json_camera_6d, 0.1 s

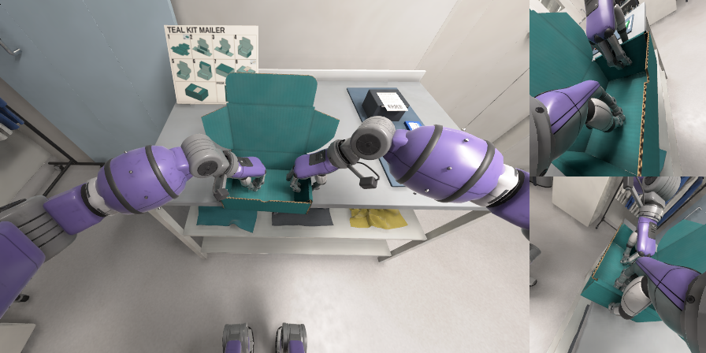R 114 30 540, 6 53 84, -98 -11 14, 22, tips 16 29 123, 23 66 125, 6 67 124, -10 40 63. L -36 32 579, -2 54 84, -87 41 -29, 0, tips 15 -46 123, 22 -50 124, 5 -47 123, -10 -43 56. Base. Head 0 54. Camera 1327, 0 -58 -81
{"right": {"position": [0.114, 0.030, 0.540], "rotation": [-0.169, 0.839, -0.517, -0.984, -0.110, 0.143], "gripper": 0.022, "thumb": [0.016, 0.029, 0.123], "index": [0.023, 0.066, 0.125], "middle": [0.006, 0.067, 0.124], "ring": [-0.010, 0.040, 0.063]}, "left": {"position": [-0.036, 0.032, 0.579], "rotation": [0.500, 0.734, -0.460, -0.866, 0.409, -0.288], "gripper": 0.000, "thumb": [0.015, -0.046, 0.123], "index": [0.022, -0.050, 0.124], "middle": [0.005, -0.047, 0.123], "ring": [-0.010, -0.043, 0.056]}, "base": [0.000, 0.000, 0.000], "head": [0.001, 0.951]}

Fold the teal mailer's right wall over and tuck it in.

{"right": {"position": [0.115, 0.034, 0.545], "rotation": [-0.169, 0.838, -0.518, -0.983, -0.109, 0.145], "gripper": 0.005, "thumb": [0.016, 0.034, 0.122], "index": [0.023, 0.062, 0.124], "middle": [0.006, 0.065, 0.124], "ring": [-0.010, 0.041, 0.063]}, "left": {"position": [-0.037, 0.037, 0.584], "rotation": [0.500, 0.733, -0.461, -0.865, 0.406, -0.294], "gripper": 0.000, "thumb": [0.021, -0.082, 0.100], "index": [0.019, -0.035, 0.116], "middle": [0.004, -0.032, 0.113], "ring": [-0.010, -0.042, 0.056]}, "base": [0.000, 0.000, 0.000], "head": [0.003, 0.950]}
